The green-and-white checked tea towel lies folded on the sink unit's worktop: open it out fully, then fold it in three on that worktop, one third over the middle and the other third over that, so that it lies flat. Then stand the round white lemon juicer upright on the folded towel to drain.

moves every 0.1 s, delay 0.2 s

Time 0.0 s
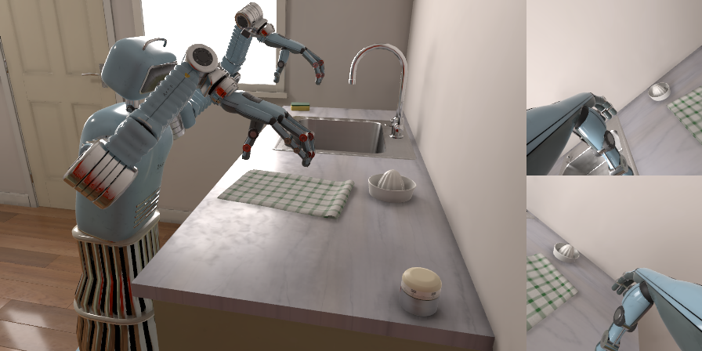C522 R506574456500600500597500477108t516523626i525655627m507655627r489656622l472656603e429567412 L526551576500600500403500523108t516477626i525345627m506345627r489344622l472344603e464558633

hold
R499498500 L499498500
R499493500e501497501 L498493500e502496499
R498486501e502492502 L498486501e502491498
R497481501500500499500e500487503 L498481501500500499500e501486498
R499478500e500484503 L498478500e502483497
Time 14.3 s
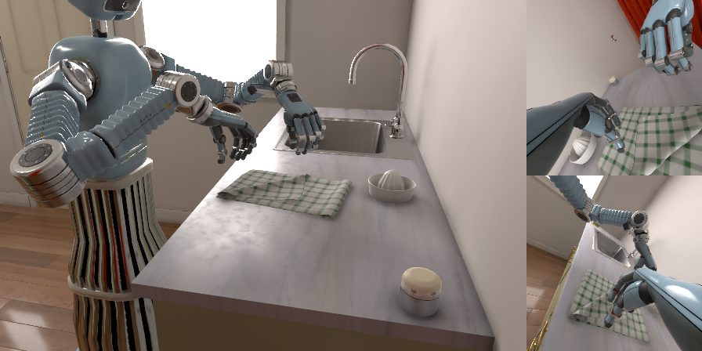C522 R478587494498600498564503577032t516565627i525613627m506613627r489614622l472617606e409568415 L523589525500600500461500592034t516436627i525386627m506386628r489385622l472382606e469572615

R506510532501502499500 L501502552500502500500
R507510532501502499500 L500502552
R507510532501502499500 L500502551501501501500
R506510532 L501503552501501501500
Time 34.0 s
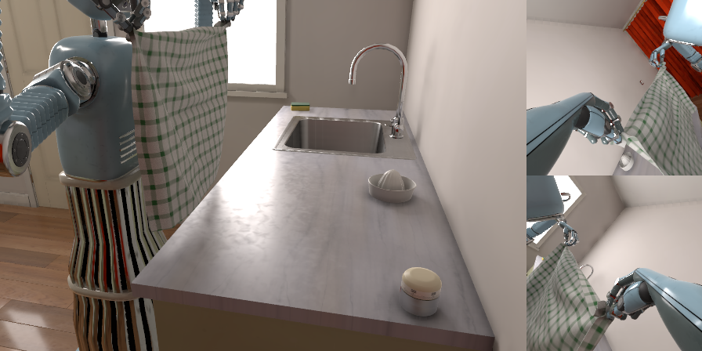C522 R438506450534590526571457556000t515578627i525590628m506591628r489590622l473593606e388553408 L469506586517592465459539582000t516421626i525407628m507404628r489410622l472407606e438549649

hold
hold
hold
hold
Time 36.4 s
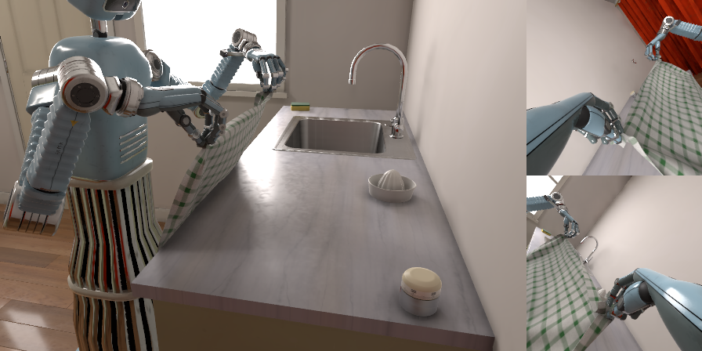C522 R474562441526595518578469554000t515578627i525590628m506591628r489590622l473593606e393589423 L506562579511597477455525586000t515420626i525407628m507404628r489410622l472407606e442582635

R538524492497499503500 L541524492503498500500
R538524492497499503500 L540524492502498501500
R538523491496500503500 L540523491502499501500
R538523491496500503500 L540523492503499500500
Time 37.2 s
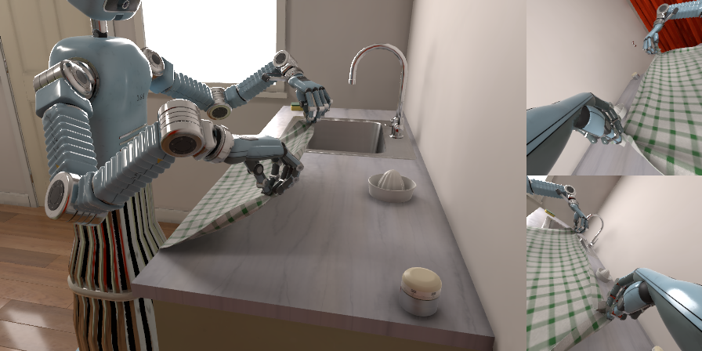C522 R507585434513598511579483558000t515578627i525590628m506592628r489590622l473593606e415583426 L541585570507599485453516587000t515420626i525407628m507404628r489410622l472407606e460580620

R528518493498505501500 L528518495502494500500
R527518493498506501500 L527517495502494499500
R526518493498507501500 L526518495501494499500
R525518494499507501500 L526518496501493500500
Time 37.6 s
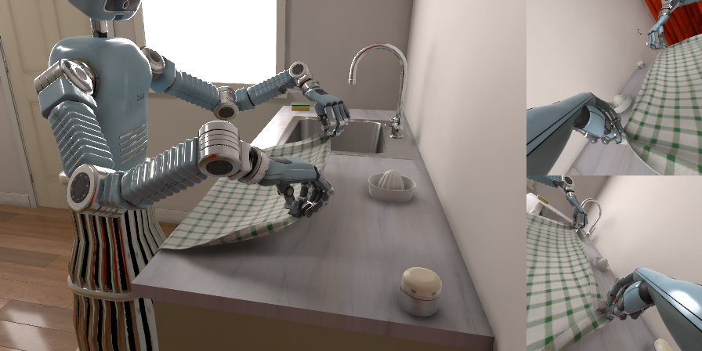C522 R520594431510599508583487554000t515578627i525590628m506591628r489590622l473593606e423581430 L555594567506599488447513584000t515420626i525407628m507404628r489410622l472407606e467578613

R525517494499507500500 L526518496501492500500
R526518493498508500500 L526518495501493500500
R526518493498508500500 L526518496501493500500
R525517494499507500500 L525517496501493500500
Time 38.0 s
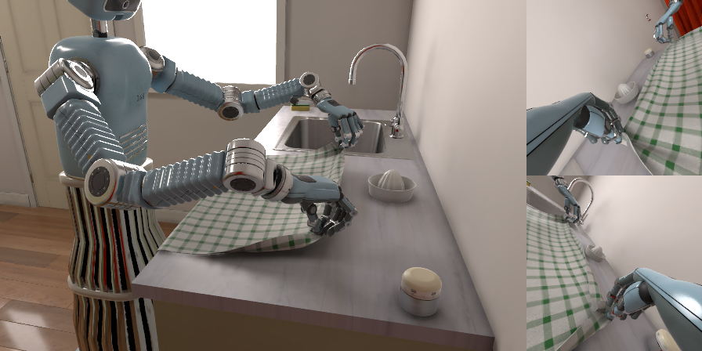C522 R531604429509599506588489546000t515578627i525590628m506591628r489590622l473593606e431580434 L566603564506599490439511579000t515420626i525407628m507404628r489410622l472407606e472576605

R520513494499506500500 L520514497501494499500
R514508495499505500500 L515509498501495499500
R507503497499503500500 L508503500
hold
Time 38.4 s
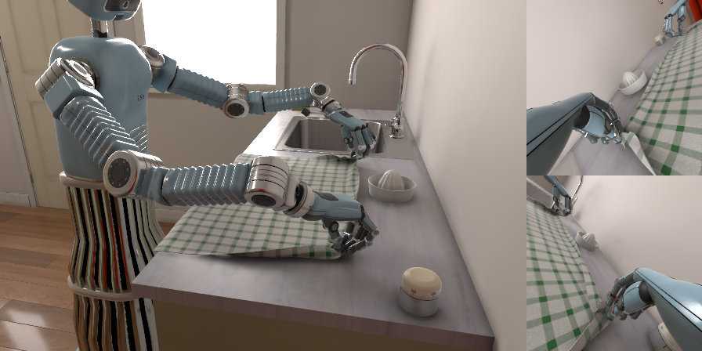C522 R541611426508600504592491538000t515578627i525590628m506591628r489590622l473593606e437576438 L576611562506599492433510573000t515420626i525407628m507404628r489410622l472407606e477572597

hold
hold
L500500501
hold
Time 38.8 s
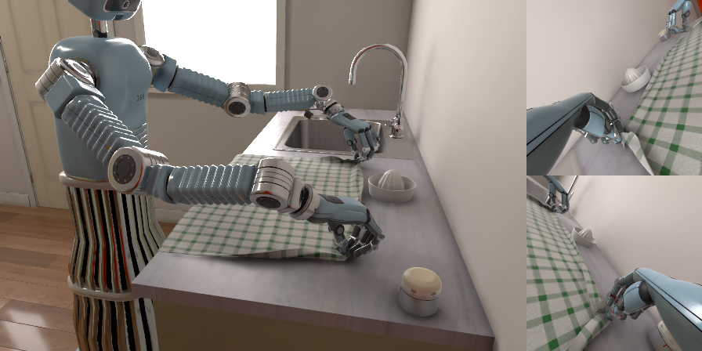C522 R542611426508600503593491536000t515578627i525591628m506591628r489590622l473593606e438576438 L577611562507599492432510572000t515420626i525407628m507404628r489410622l472407606e477571596

L500500501
R500499499 L500499502
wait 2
L500500500
hold
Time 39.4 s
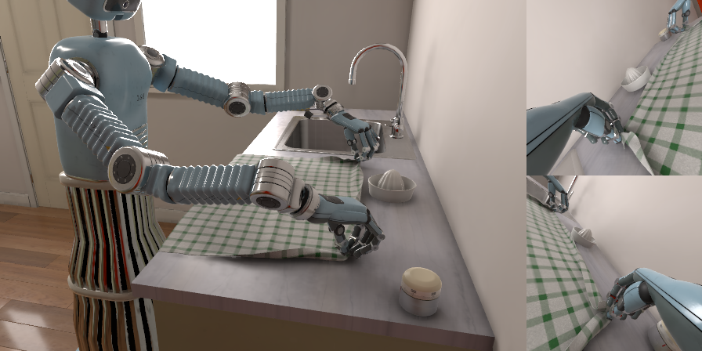C522 R542611426508600503593491536000t515578627i525591628m506591628r489590622l473593606e438576438 L577611563507599492432510572000t515420626i525407628m507404628r489410622l472407606e477571597

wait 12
R500491499500501501500 L500491500501500500500
R500482499500502501500 L501481499
R500473499499502502500 L501473499501500501500
R500469499499503503500 L500469499
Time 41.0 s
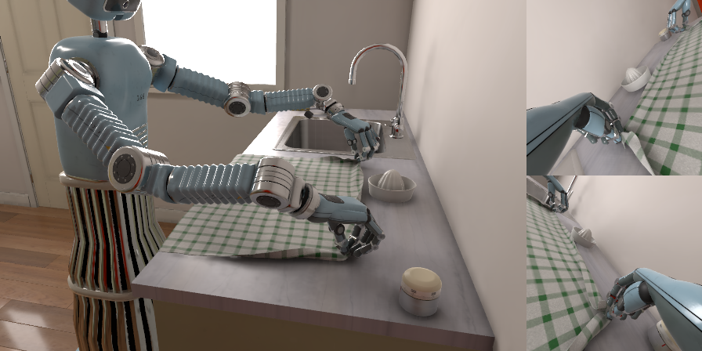C522 R542609425508600503593492535000t515578627i525591628m506591628r489590622l473593606e438575437 L578609562507600493431510572000t515420626i525407628m507404628r489410622l472407606e477570597

R499467499499502502500 L497467499501501500500
R493468499498501501500 L492468499502503499500
R483472501498498499500 L482473501502506496500
R472480502498495497500 L470479503502509493500
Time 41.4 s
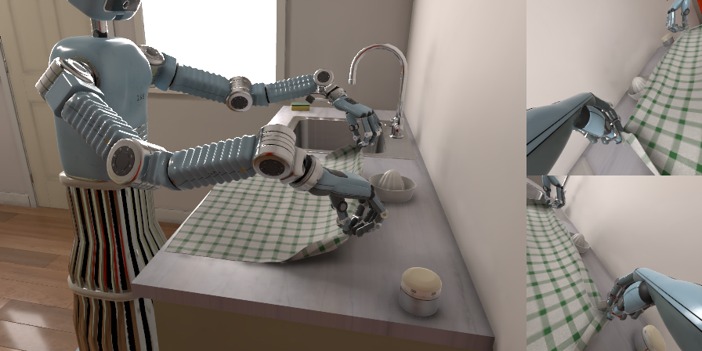C522 R542595425505600501595495532000t515578627i525591628m506591628r489590622l473593606e438570434 L577595562506600495432508573000t515420626i525407628m507404628r489410622l472407606e478566599

R465488504497492495500 L462488505501511491500
R461495505497491494500 L458496506501512490500
R461503505497491494500 L457503507502513490500
R462507505497492494500 L459506506502513489500
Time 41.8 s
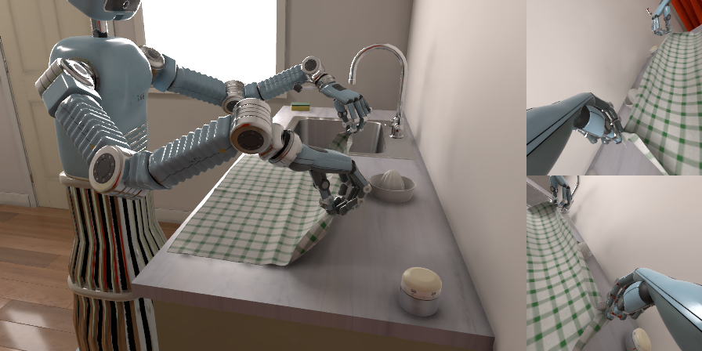C522 R529587426511599497591491540000t515578627i525591628m506591628r489590622l473593606e426578429 L564587563518598496444513582000t515420626i525407628m507404628r489410622l472407606e469576611

R467509505498493495500 L464509506501510490500
R472511504499494495500 L469511506501509491500
R474514504499495495500 L472513507501508491500
R475516505498496495500 L473515506501507491500
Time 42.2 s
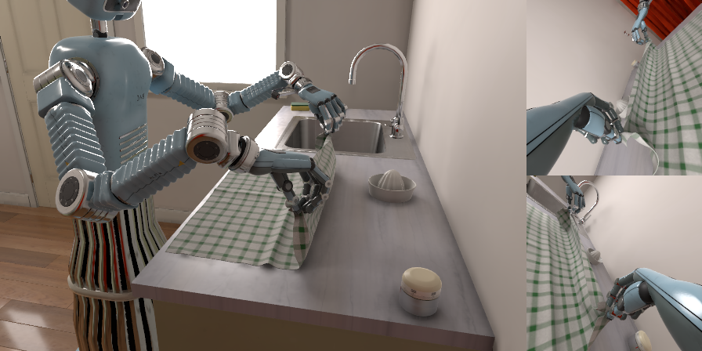C522 R514590428521598494585485550000t515578627i525591628m506591628r489590622l473593606e411587427 L548590566533594495461519590000t515420626i525407628m507404628r489410622l472407606e455586620

R475517505498497495500 L473516506501507491500
R475517505498497495500e473519510 L474516507501507491500
R476517505498497495500 L474517506501507491500e471518502
R476517505498497495500 L474517506501507491500
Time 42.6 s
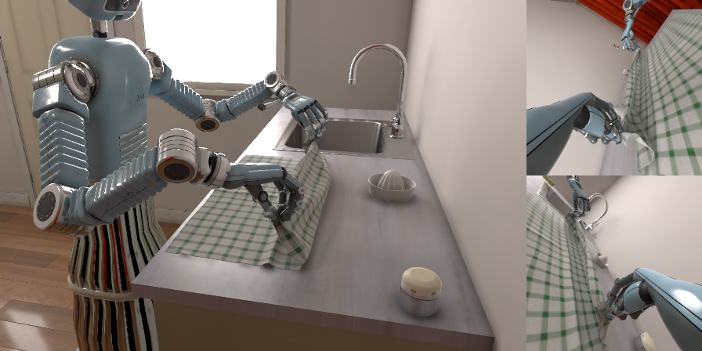C522 R504597431529595492581480555000t515578627i525591628m506591628r489590622l473593606e398596430 L536596568546588492474522594000t515421626i525407628m507404628r489410622l472407606e442594624

R476517505498496495500 L475517507501507490500
R477516505498496495500 L476516507501507490500
R481514504499498496500 L480513505501505493500
R487510502499499497500 L486509504501504495500
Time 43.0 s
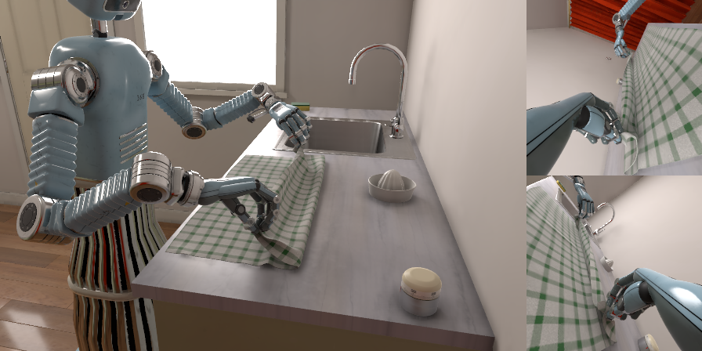C522 R494604433538592491576475560000t515578627i525591628m506591628r489590622l473593606e386602435 L525603571558580488488524596000t515421626i525407628m507404628r489410622l472407606e429601624

R494505501499499499500 L492506502
hold
hold
hold
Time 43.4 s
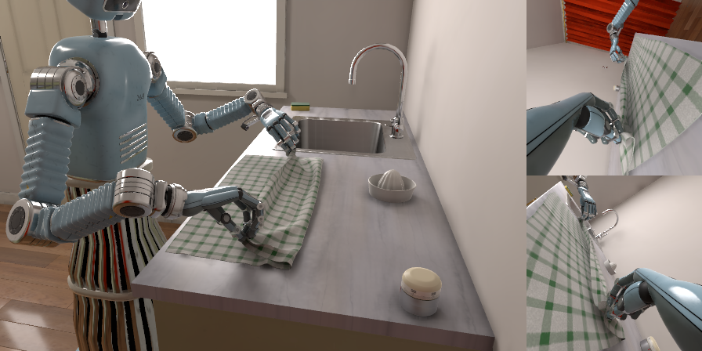C522 R489608434541591490574473562000t515578627i525590628m506591628r489590622l473593606e382604437 L520606572563576485494523597000t515421626i525407628m507404628r489410622l472407606e425603624

hold
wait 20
R499500499t501506498i499497499m500498499r500503500l500502500 L500500501t502493498i499503499m500503499r500497501l500498501
R499501498t501498500i501509500m500509500r500512501l499512501 L500500502t501503500i500492500m500493499r500488501l499488502
R499501498t501486501i502521500m500515500r500522501l499523501 L500501502t501513501i501480500m500485499r500477501l500482502
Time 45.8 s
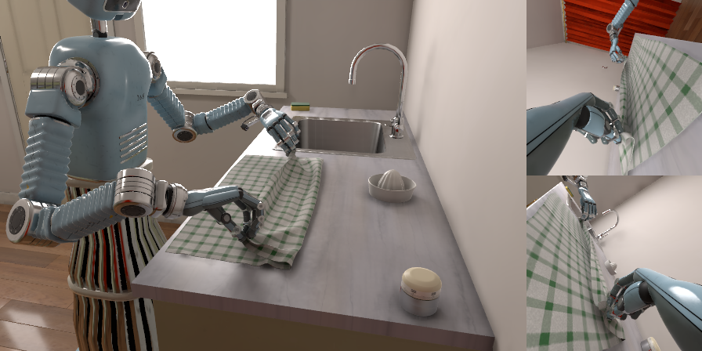C522 R489608434541591490574474562000t515578627i525591628m507592628r489590622l473593606e382604437 L520606572562577485494523597000t515421626i525407628m507404628r489409622l472406606e425603625

R499501498t501485501i500522500m500521500l500518501 L500501502t501517501i500478500m500481499r500481500l500479499
Rt500489501i499517500m500516500r500512499l501513499 L500501501t500514501m500486500r500488499l501487499
R500501499t500493500i499508499m500511499r500509499l501508498 L500501501t500507500r500492499l501491498
R500501498t499492500r500506499 L500501502
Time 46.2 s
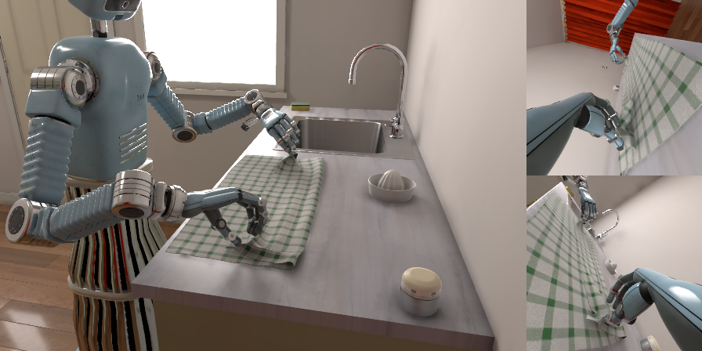C522 R489608433541591490574474562032t516565628i525614628m507613628r489612623l472615608e382604437 L521607573563577485494523597034t516436628i525385628m507385627r489387623l472384607e425603625

R500501498t500499498m500502500 L500501502l500497499
Rt501501498
L500500500
Rt500501500
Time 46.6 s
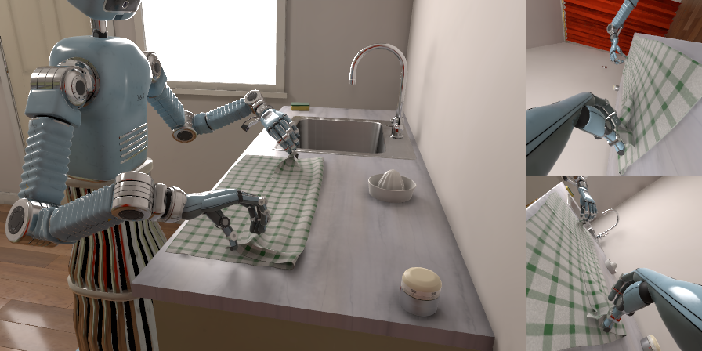C522 R489609432541591490574474562041t516560627i525617627m507617627r489618622l473621606e382604437 L521607573562577485494523597040t516439627i525383628m507383627r489382622l472379606e425603625

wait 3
R499500501
hold
L499499499
hold
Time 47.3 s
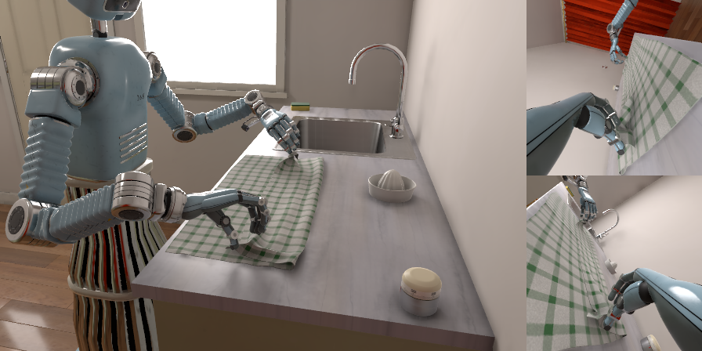C522 R489609433541591490574474562040t516561627i525617627m507617627r489618622l473621606e382604437 L521607573562577485494523597039t516439627i525383628m507383627r489382622l472379606e425603625

R500500500 L500500500
hold
hold
hold
R497491499500498502500 L498492503501500503500
